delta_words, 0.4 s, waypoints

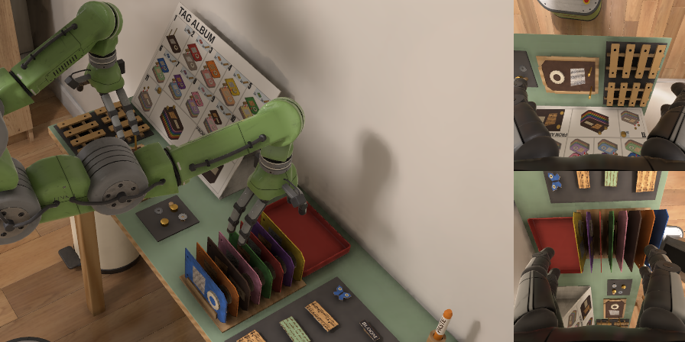R 104 1063 965, 0 100 0, -81 0 -59, 126, tips 18 -74 147, 18 74 147, -18 74 147, -18 -74 147. L -263 1106 1305, 0 100 0, -59 0 81, 126, tips 18 100 127, 18 -101 129, -18 -101 129, -18 101 129. Base. Camera 1239, 5 70 72, 100 -8 0

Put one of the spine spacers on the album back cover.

R left 2 down 17 away 1 ccw 1 close 18t500513500i500487500m500487500r500513500 L left 6 down 12 away 6t500487510i500514509m500514509r500486509 B500500500
